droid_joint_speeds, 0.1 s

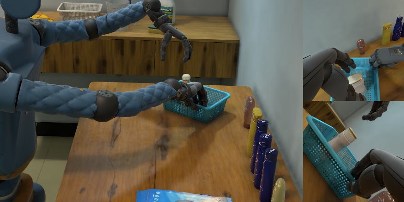R joints 90 -5 -85 46 80 -20 -22, 733 170 67, 44 28 -85, 33 83 44, 1, tips 17 37 123, 24 54 125, 6 53 124, -13 50 121. L joints 83 55 -45 90 82 -75 29, 648 298 204, -5 -39 -92, -99 13 0, 66, tips 17 -5 124, 27 -88 125, 6 -88 125, -16 -88 121. Torso joints 205. Camera 540 -1513 843, 1 91 -41, 100 0 3

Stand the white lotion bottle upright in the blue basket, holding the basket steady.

[0.00, 0.00, 0.00, 0.00, -0.01, 0.00, 0.01, 1.00, 0.000, 0.000, 0.000, 0.000, 0.000, 0.000, 0.000, 0.000, 0.000, 0.000, 0.000, 0.000, -0.06, 0.24, 0.11, 0.29, 0.13, -0.06, 0.10, 0.31, 0.000, 0.000, 0.000, 0.000, 0.000, 0.000, 0.000, 0.000, 0.000, 0.000, 0.000, 0.000, 0.000]
